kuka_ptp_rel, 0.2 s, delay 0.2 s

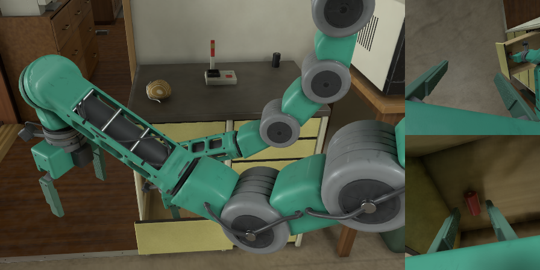R joints 17 1 17 50 149 93 -46, 363 -361 55, -17 0 -98, 3 -100 -1, 54. L joints -25 49 -12 81 117 156 -75, 545 -38 467, 2 -8 -100, -58 -81 6, 104. Torso joints 410. Base. Camera 341 516 953, -6 -83 -55, -100 7 0

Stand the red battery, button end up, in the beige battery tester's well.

R: PTP_REL {A1 0.13, A2 2.38, A3 -2.05, A4 -2.77, A5 1.10, A6 -3.11, A7 1.20}
